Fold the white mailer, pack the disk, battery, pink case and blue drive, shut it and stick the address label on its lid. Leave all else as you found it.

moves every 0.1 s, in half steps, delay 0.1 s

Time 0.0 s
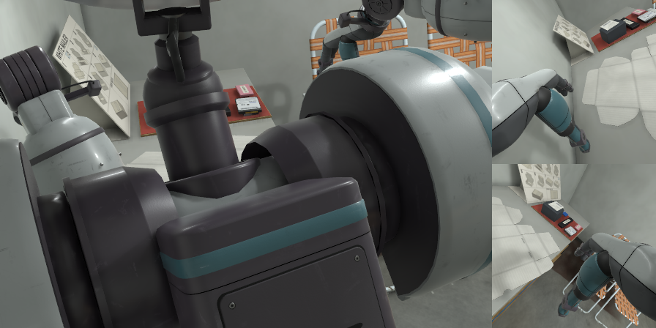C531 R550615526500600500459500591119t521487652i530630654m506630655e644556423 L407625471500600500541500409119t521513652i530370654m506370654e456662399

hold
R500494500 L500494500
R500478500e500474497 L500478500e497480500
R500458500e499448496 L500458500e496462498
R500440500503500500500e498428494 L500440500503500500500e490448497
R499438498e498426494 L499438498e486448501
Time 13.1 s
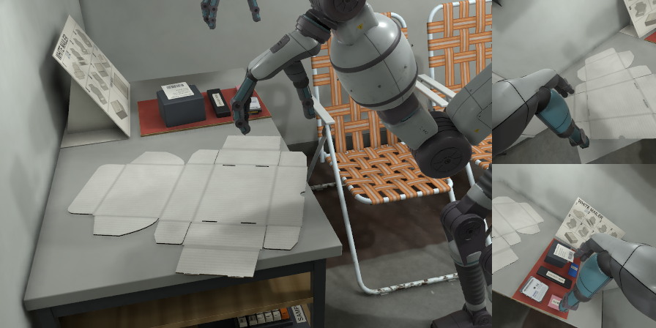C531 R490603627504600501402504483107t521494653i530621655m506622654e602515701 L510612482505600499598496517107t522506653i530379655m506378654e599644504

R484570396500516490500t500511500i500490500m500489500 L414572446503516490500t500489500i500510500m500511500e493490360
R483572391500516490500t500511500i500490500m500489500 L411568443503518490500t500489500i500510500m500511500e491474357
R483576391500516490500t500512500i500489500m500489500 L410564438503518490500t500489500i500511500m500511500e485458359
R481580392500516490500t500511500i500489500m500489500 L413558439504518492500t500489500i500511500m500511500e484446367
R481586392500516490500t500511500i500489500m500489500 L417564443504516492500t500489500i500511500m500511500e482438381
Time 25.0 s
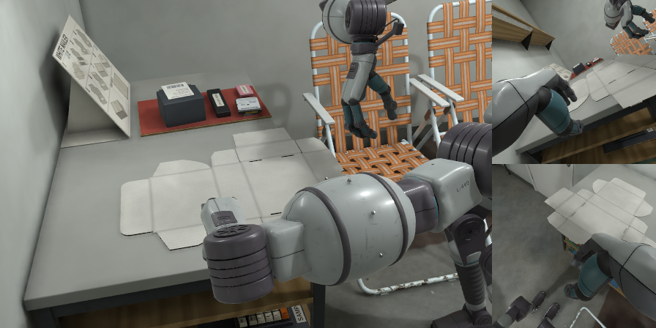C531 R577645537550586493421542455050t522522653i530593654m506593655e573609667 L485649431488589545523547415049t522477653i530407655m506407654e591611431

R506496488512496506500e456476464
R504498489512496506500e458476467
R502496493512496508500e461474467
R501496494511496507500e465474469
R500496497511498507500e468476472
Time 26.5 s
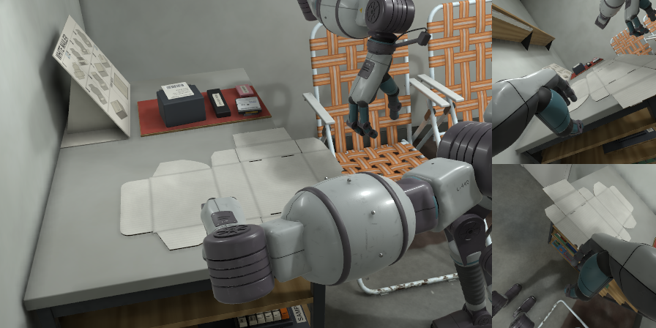C531 R577643535536592516417539460050t522522653i530593654m506593655e552593649 L485648431488588545523547415049t522477653i530407655m506407654e591610431

R497498500501500502500 L500498500
hold
R500500500
hold
hold
hold
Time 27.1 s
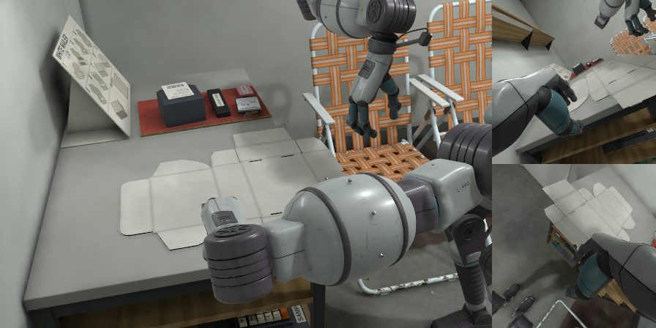C531 R576643534535592517417539460050t522522653i530593654m506593655e551593648 L485648431488588545523547415049t522477653i530407655m506407654e591611431

hold
hold
R499500498
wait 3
Rt516515501i500518501m500515501
Rt516521499i500512501m500519502
Rt515534490i501519500m500519502
Rt511535486i503519498m501520500
Rt509533482i503519497m501520498
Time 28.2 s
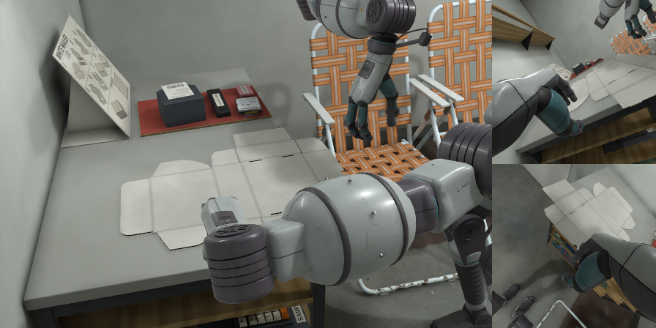C531 R576643534535592517417539460042t538549649i530610655m506613657e551593648 L485648431488588545523547415049t522477653i530407655m506407654e591611431

Rt506530478i503519496m500520498
Rt502527476i502519494m500520496
Rt501522478i502518493m500520495
Rt500517483i502518492m500519494
Rt502511488i502517491m500519492
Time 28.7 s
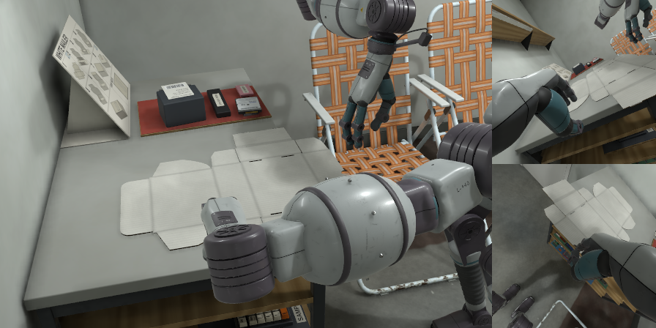C531 R576643534535592517417539460030t548593617i534641647m506645652e551593648 L485648431488588545523547415049t522477653i530407655m506407654e591611431

Rt509506491i501517490m500519491
Rt510503494i501514490m500518490
Rt511502494i501512490m500515490
Rt510503493i501510491m500512492 Lt500483501i500481500m500510502
Rt509503492i501511490m500509495 Lt500477499i500484501m500518494
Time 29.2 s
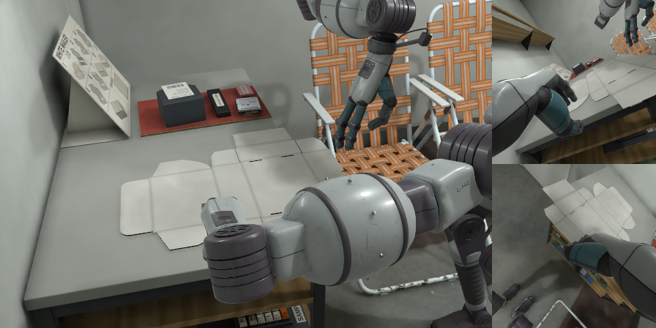C531 R576643534535592517417539460047t559602604i536665632m506673638e551593648 L485648431488588545523547415049t522477653i530406655m506407654e591611431

Rt507504491i501511489m500506497 Lt503465490i501481500m501518494
Rt506504490i501507492m500506496 Lt505465486i503481498m501517493
Rt504504490i501504494m500506494 Lt507467483i503481497m501516491
Ri501504494m500506494 Lt507471478i503481495m500516490
Rt500501497m500505496 Lt507474477i502481494m500515490
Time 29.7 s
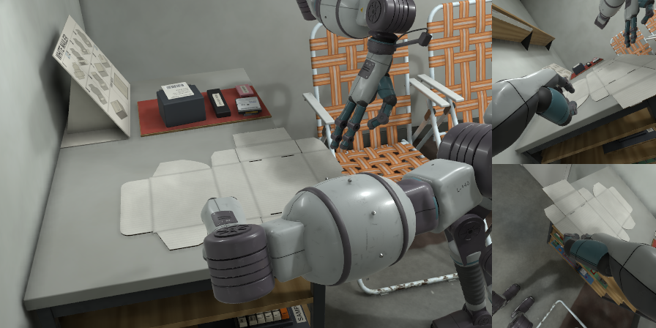C531 R576643534535592517417539460051t570608589i537675623m506685630e551593648 L485648431488588545523547415003t527428638i533373653m507436644e591611431

Rt500500498i500506493 Lt506479479i502482493m500514489
Rt500501497i500505494m500502499 Lt504484484i501484492m500513488
Rt500502496m500501499 Lt503489490i501490494m500512487
Ri500501498 Lt502494494i501490494m501511487
Ri500499502 Lt501497496i501488492m501510486
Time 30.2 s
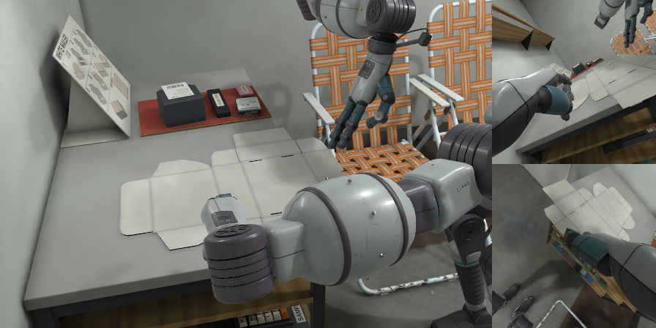C531 R576643534535592517417539460055t570610584i538681616m506689626e551593648 L485648431488588545523547415000t535399612i535349643m507457626e591611431

Rt499500499i500497503 Li501490492m501508486
R502506499i500497503 L500504500m500505489
R504532499498500507500 L500522500t500500499i501493494m500502491
R508566501494500512500t499499499e521530514 L500546503m500500493
R509592505491500517500e533542522 L499576506m500499494
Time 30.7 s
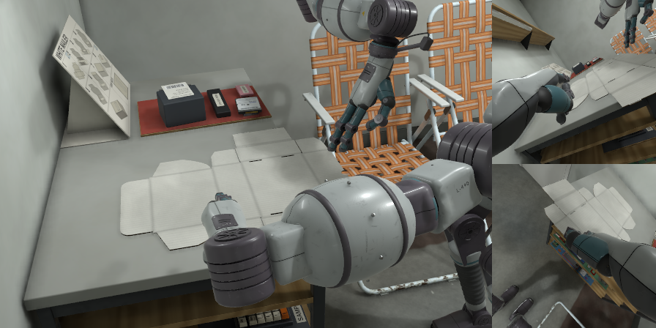C531 R577649534531594516415535460053t569610582i538677619m506690626e553596648 L485653431488588545523547415000t536397608i536337635m508466606e591611431

R509598508491500517500e538546526 L499592508i500493494m500498495
R508584507494498512500t499499499 L499588508i500494494m500498495
R504560502 L498562504i500494494m500498495
R500546500t499499500 L497530500i501494494m500498495
R500540500t498499500m500499501 L500514503i501493492m500498495
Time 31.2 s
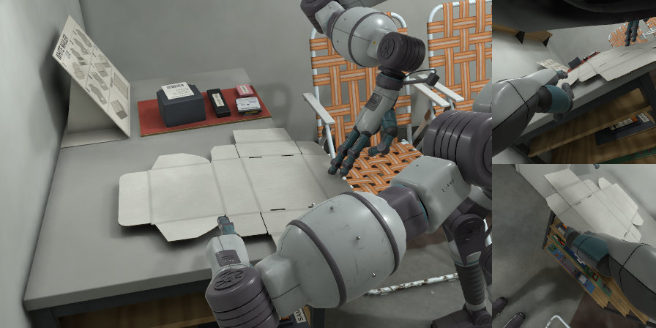C531 R578667535523597512413526458055t567609581i538677619m506690625e558604652 L485670433488588546523547415000t536398608i537329627m508464599e586607434

R500526500m501497503 L491500527i501495493m500498495
Rt501500500m501496504 L484498556i501495493m500497495
Rt507502502m501496504 L475498584i501494493m500497495
Rt506503502 L471500595m500497496
Rm500499501 L472504591500498500500i500495494m500497496
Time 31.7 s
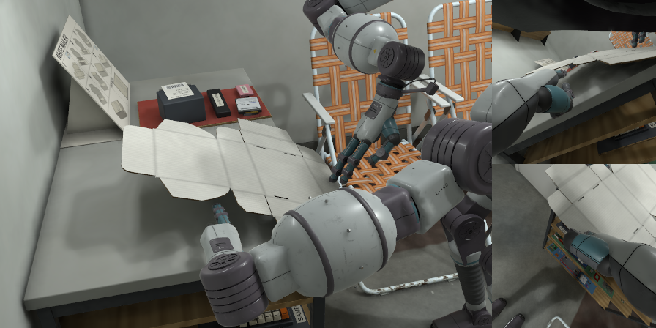C531 R578671535522597512413525458052t570610583i538677619m507688627e560606652 L482670445488589545523546414000t536398608i538323620m508459590e587613438

R500498500t502501501m498499502 L476502573i500498498m500497496
R500478500t502501500m497499502 L487502541m500497496
R500458500500502500500t503501501m497499502e488480497 L495500517m500497496
R491456495498502504500m499502498e486478496 Li501497495m500496496
R477468487495504509500t499500500m501502497e489486493 Li501495493m500496497
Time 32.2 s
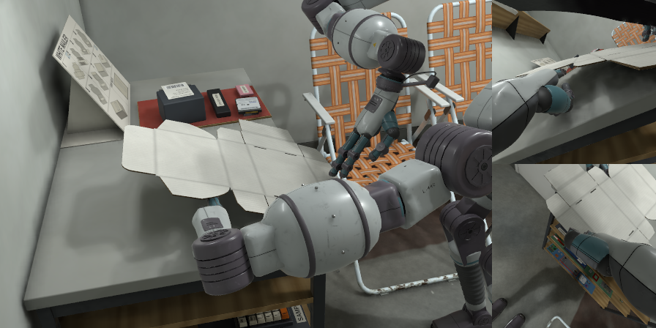C531 R577665535522597511412524458050t575612584i538677619m505687629e559603652 L478671457488589544524546415000t536398608i538321618m508454583e588619446

R449488474491506520500e492500486 Li501495493m500496497
R422502460488508533500m501501498e494512479 Li500495493m500498498
R402508447485510540500t501500500m501501499e495518471 Li500495493
R396508442484512541500t502500500e495520468
R402510450484510538500t504500501e496520472 Li500498497
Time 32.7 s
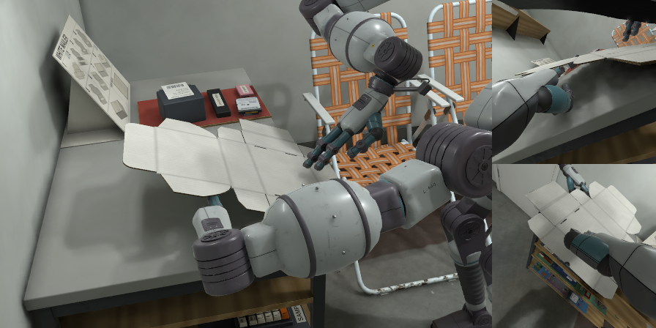C531 R559664525500600501407500463051t574612584i538677619m506690626e557605648 L477671457488589545524546415000t536398608i538315609m508450580e588619446

R418514461488508533500e499520480 Li500501500
R443524476490504523500t498500500e504518486 Li500503504
R467538488494502512500e508518494 Li499507510
R483554495e512522498 Li499513515
R488560497t500499500e513522497 Li499513515
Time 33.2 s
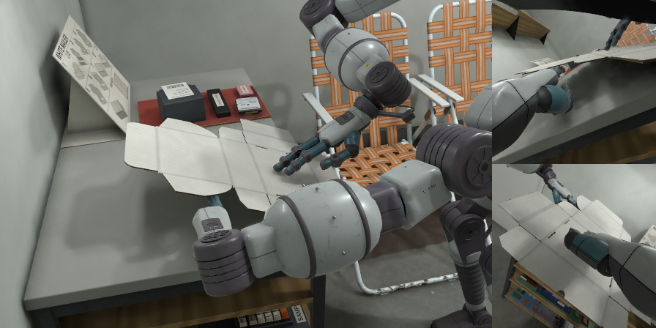C531 R543670518481598494407480468051t574612584i538677619m506690626e557609643 L478671457488589545524546415000t536398608i538319615m508450580e588619446

R490556497t502500500e512518498 Li499514514
R494550499m500496504e510516497 Li500505505
R497544500t499500499m500492509e509514498 Li501494495
R500542500i500499502m501488514e506512498 Li502486486
R501532502i500497505m502489513e503506498 Li502486486
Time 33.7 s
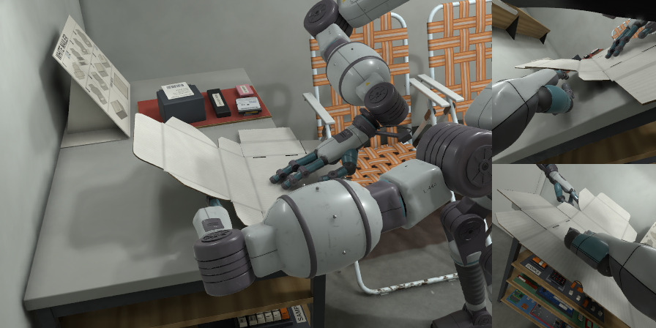C531 R541680517477597493408475469054t574612584i538679617m505694620e560614642 L478671457488589544524546415000t536398608i537330628m508450580e588619446

Rt501500500i500495506m503490512e499500498 Li502491489
Rt502500501i500492510m504488514 Li501495493
Rt503500502i500492509m504487515 Li501495493
Rt502500501i500492508m504485516 Li501495493
Rt498500499i501498502m504485516
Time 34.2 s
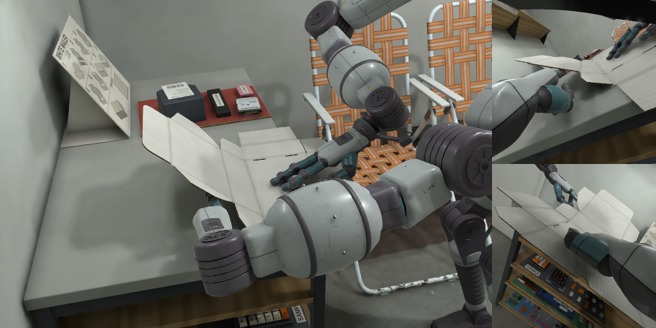C531 R541681517474596492409473470053t576612585i538678619m506692623e561615643 L478671457488589545524546415000t536398608i538319615m508450580e588619446

Rt497500499 L506490508497510500500i501495493
Rt498500499i499497502m503485515 L516476518494524499500i502496493
Ri498497503 L534468527489532499500i503496493
Rt502500501i498496504m502485516 L551470529480534498500i504496493
Rt503500501i497495506m502485516 L564474526472526497500i505496493
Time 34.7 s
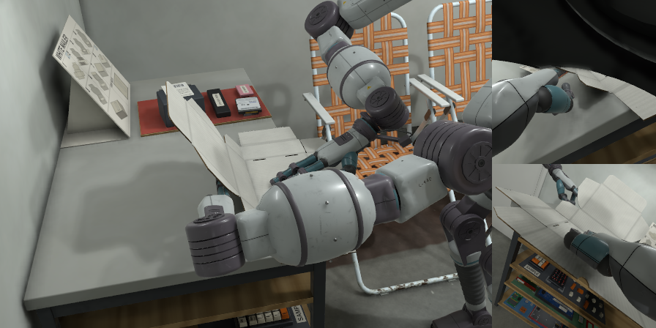C531 R541681517474596492409473470053t574612584i538678618m507692623e561615642 L483667461495591541511541409000t536398608i537316611m508450580e587618446

Ri497494507m501485516 L567474523465514497500i506497495e562556479
R504518502t498500499i497494508 L570476524461502495500i506500499
L576474522458492495500i505503505
Ri498494508m502486515 L581474522456486496500i502510514
Rt501500500i499493507m503486514 L585484520461480495500i500512516
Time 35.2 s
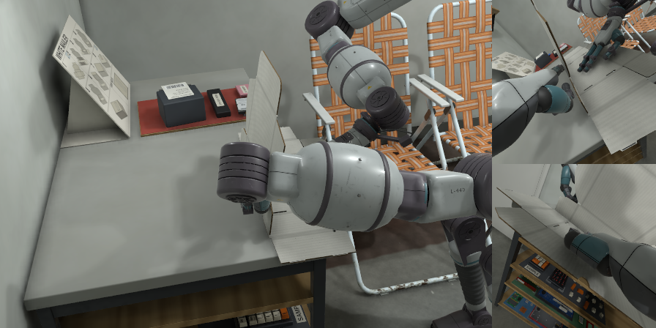C531 R541681517474596492409473469052t574612584i536678619m505692623e561615642 L501660465500600508509508401000t536398608i541315608m508450580e602631441

Rt502500501i501497503m504486514 L582498519468476495500i497512516
Rt503500501i503505493m505487513 L558508512479482496500i496513514
Ri503505493m505487513 L524508504490492497500i495510511
Rt498500500i503505493m505485515 L479506493504506499500i499499498
Ri502505493m503485516 L444508484516520500500i503494493
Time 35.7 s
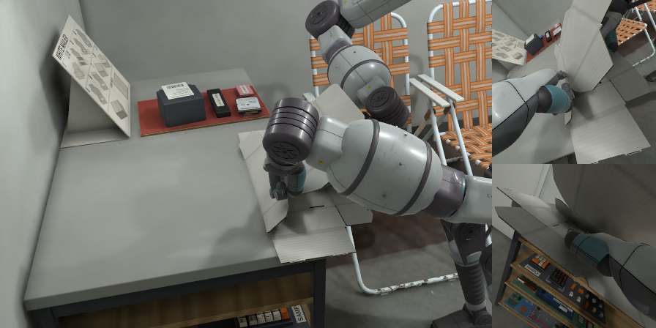C531 R541681517474596492409473470053t576612585i539679618m507692622e561615643 L515658469502600490523490403000t536398608i533327625m508450580e618640437

Ri501505493m501485516 L417512476525526503500i507494494
Rt501500500i499505493m500485516 L409516472534524504500i509495493
Rt502500500i498499501m499485516 L411524471538520503500i510496493
Rt503500501i498496505m499485516 L418528468537514504500i508496493
Rm499485516 L430528463528506503500i502498496
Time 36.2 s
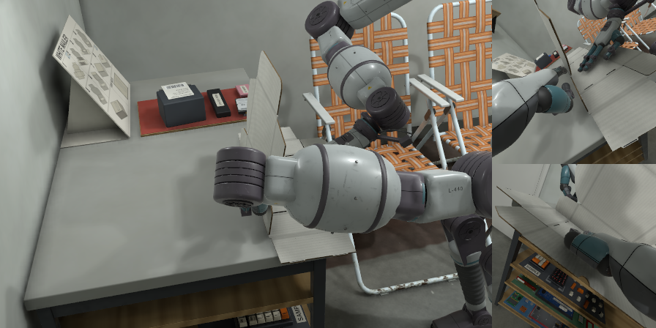C531 R541682517474596492409473470055t575612584i538682613m506693622e561615642 L496662463501598518505517402000t536398608i543320615m508450580e601630441

Rt498500500i500501499 L459522448504500502500i494502503
Rt497499499i501505493 L483512430477498500500i491505507
R502518503504500486500m501485516 L504506412454498500500i491506508
Rt500500499m502485516 L509502406447496501500i497503504
Rt502500500i500498502m503485516 L511504417449496500500
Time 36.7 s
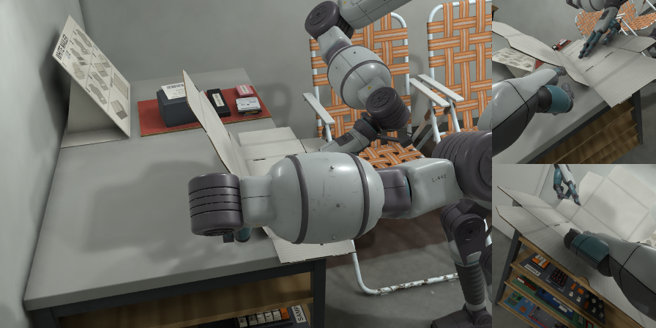C531 R541682517474596492409473469056t574612584i538684611m506693622e561615642 L490665444501600502505502400000t536398608i535324620m508450580e593618436

Rt503501501i500496505 L507504435459498500500i502499499
Rm504485516 L503500465476500499500
Rt498500500i500502497
Ri500505493m503485516
Rt498499499m502485516
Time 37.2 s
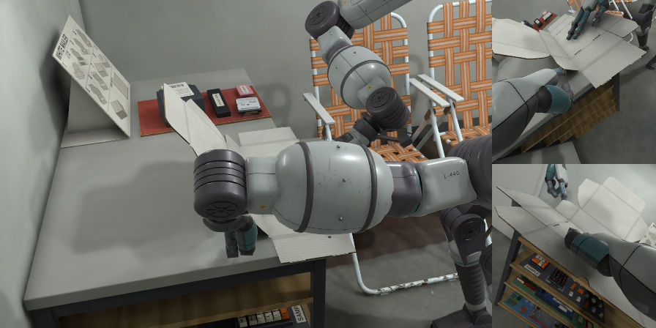C531 R541681517474596492409473470053t575612585i538680617m507692622e561615642 L491665435501598483506483402000t536398608i537323620m508450580e595617432

Ri499505493m501485516
Rt502500500i500501499m500485516
Ri500498503m499485516 L499504498
Rt499500500i500496506
Ri500496505m499485516
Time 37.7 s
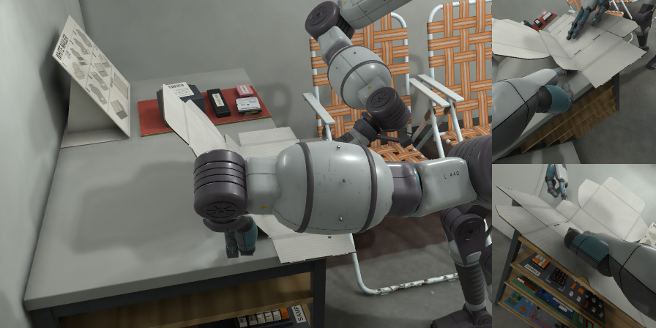C531 R541682517474596492409473470055t575612584i538682613m506693622e561615642 L491666435501598483506483402000t536398608i537323620m508450580e595617432

L497504500
Rt501500500m500485516
Rt502500500i500497503m501485516
Rt503501501i500495505m502485516
Ri500493507 L511494501497498500500
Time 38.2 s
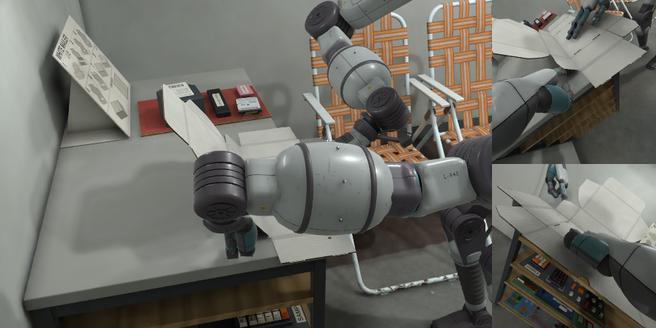C531 R541682517474596492409473469054t575612584i538679617m506693622e561615642 L491666435501598483506483402000t536398608i537323620m508450580e595617432

Rt498500500i500492509m503485516 L534482504497494500500
Rt497499499i499491510 L559468510494490499500
Rt498499499i499493509 L576456519492488499500i501499500
Ri498493508 L576452532490486497500i502499499e567532465
Rt502500500i498494507m501487513 L566456545490486497500e553516463
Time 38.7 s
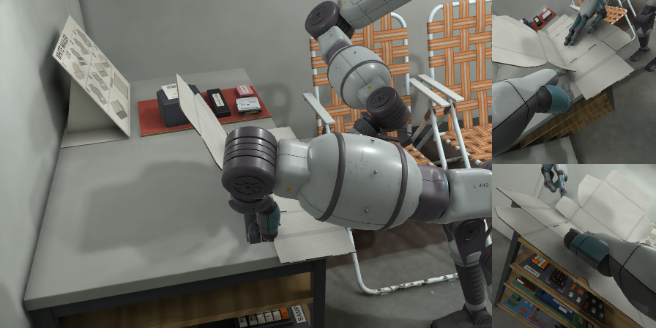C531 R541681517474596492409472470052t574612584i538677620m507691624e561615642 L504658438502597477513477404000t536398608i537322619m508450580e605623427

Rt503501501i497494506m501488512 L550468560491482495500i503498497e538500465
Rm501489512 L543478573491478495500i504495493e524496473
Rt498500500i498496504m502488513 L531490585489472493500i503495493e510506497
Rm502487513 L521498591488466494500i501495493e497518522
Rt498499499i499496504m503488512 L504506586488464494500i499494493
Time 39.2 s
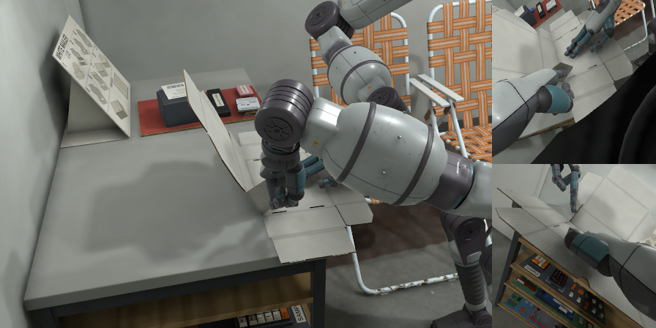C531 R541681517474596492409473470052t575612584i537678619m506692624e561615642 L516652454511594468531466411000t536398608i540324621m508450580e615625420

L492514570489468493500i497494493
Rt502500500i500496504m503486514 L484522548492474493500i496495493
Ri500495505m503485515 L479522532495480497500i496495492
Rt499500500i499495506 L482516516496486498500i497495492
Ri499495507 L489508506i500495493
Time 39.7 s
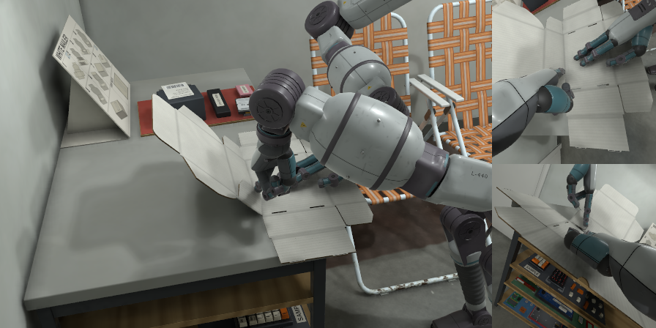C531 R541681517474596492409473470052t575612584i538677619m507691623e561615642 L514655469523591465549458424000t536398608i535318613m508450580e610629429

Ri498495507 L496504501i503495493
Rt501500500m502487514 Li507498495
Ri498499501m501487514 L506494498i508502503
Rt503501501i499505493m501488513 L518478496i507505507e509494483
Ri499505493m501486515 L523470487501504502500i503505507e515480460
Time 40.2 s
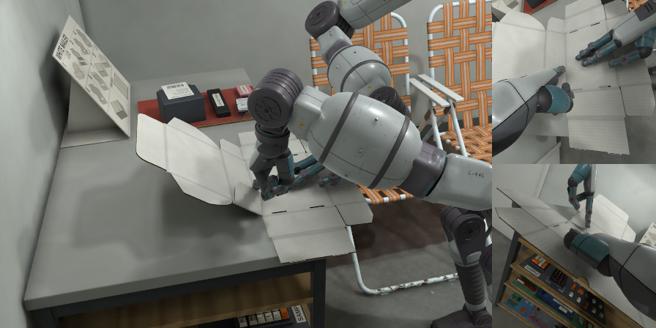C531 R541681517474596491409472469053t575612584i537678619m506692623e561615643 L515653469524591465550458425000t536398608i543316611m508450580e610629429

Rt498500500i500505493m501485516 L516474472508508504500i497505507e520474451
Ri501505493m501485516 L496490444521516507500i492505506
Rt498499499i502505493m501486515 L468508411534528511500
Rt501500500i501500500 L446526387544536514500i492504505
Rt502500500i500497504m500486515 L434536379548538516500i489510511
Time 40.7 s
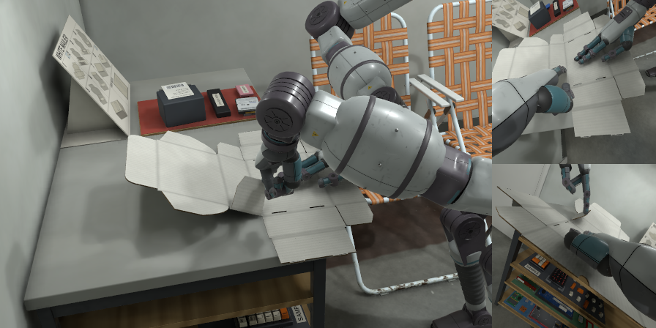C531 R541681517474596492409473469056t573612584i538684611m507693622e561615642 L513650457512597478539475412000t536398608i541318613m508450580e615625420

Rt503501501i500496505m499486515 L432544395542534515500i488513514
L433548428531528514500i492514514
Rt498500499i501503495 L429556465520520509500i499510510
Rt497499499i501505493m501486515 L423572487509512505500i507502503
Rt498499499i502505492m502486515 L425578506i509494495
